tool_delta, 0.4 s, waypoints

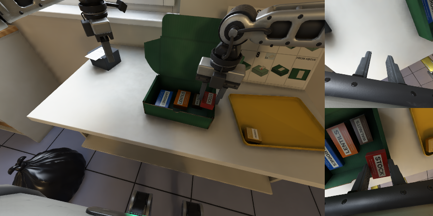R 152 310 296, 0 100 -1, 93 0 -37, 39. L -188 246 442, 0 100 0, 46 0 -89, 34. Base. Camera 427, 0 77 63, 100 0 0

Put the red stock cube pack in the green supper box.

R500476502500500490490 L500500500 B500500500
